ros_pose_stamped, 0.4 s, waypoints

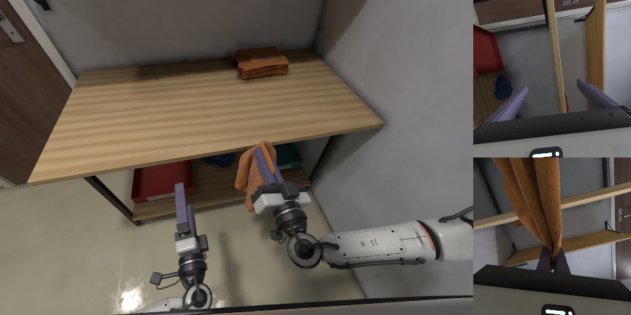R 491 -88 873, 98 20 1, -19 91 37, 8. L 431 137 740, 98 20 -1, 0 1 100, 128. Base. Head -3 52. Camera 145 -4 1294, 62 -3 -78, -5 -100 0
right_pose: {position: {x: 0.4910, y: -0.0883, z: 0.8730}, orientation: {x: 0.062, y: 0.702, z: 0.205, w: 0.679}}
right_gripper: {position: 0.0078}
left_pose: {position: {x: 0.4312, y: 0.1368, z: 0.7398}, orientation: {x: 0.446, y: 0.551, z: 0.545, w: 0.447}}
left_gripper: {position: 0.1278}
base: {forward: 0.0000, left: 0.0000, turn_left: 0.000}
head: {pan: -0.052, tilt: 0.901}

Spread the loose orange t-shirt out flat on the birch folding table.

right_pose: {position: {x: 0.4894, y: -0.0936, z: 0.8902}, orientation: {x: -0.023, y: 0.703, z: 0.124, w: 0.700}}
right_gripper: {position: 0.0052}
left_pose: {position: {x: 0.4303, y: 0.1368, z: 0.7398}, orientation: {x: 0.447, y: 0.550, z: 0.547, w: 0.446}}
base: {forward: -0.0001, left: 0.0000, turn_left: 0.000}
head: {pan: -0.045, tilt: 0.903}
